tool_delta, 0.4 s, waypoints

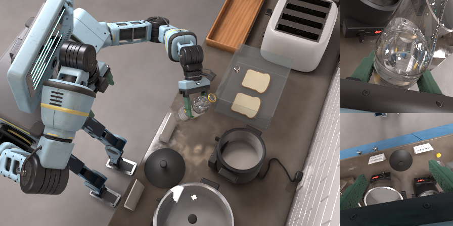R -290 895 515, 0 100 0, 43 0 90, 110. L -1 1165 592, 6 64 -76, -80 -42 -42, 64. Camera 1367, -8 89 45, 100 9 0

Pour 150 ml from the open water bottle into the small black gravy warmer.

R500500500 L533518556490482480490
